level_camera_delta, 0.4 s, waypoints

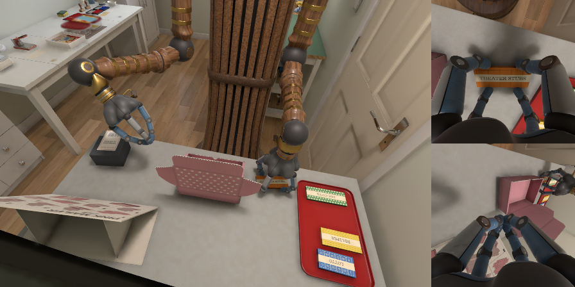R -227 562 508, 58 77 -25, 43 -55 -71, 0, tips 0 -9 180, 8 1 179, -2 9 180, -10 -1 179. L 260 733 445, 0 100 0, 70 0 72, 81, tips 0 50 179, 51 1 178, 0 -50 179, -51 -1 179. Base. Camera 751, 3 75 66, 100 -3 0

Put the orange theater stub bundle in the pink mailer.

R500500500500500500500t500533476i457499464m502456464r541501466 L498483501500500500477t500492497i490499497m501510497r512502497 B500500500
